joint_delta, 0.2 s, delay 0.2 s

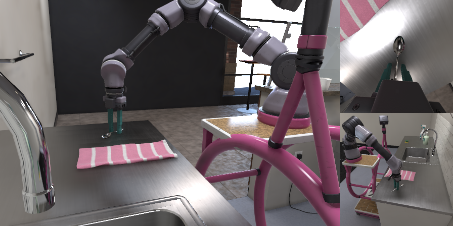R joints -44 54 30 90 -49 53 -64, 501 477 14, 0 0 -100, 66 76 0, 26. Camera -481 623 352, 90 -35 -26, -35 -94 4

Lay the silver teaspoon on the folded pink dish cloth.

R500500500500500500500494
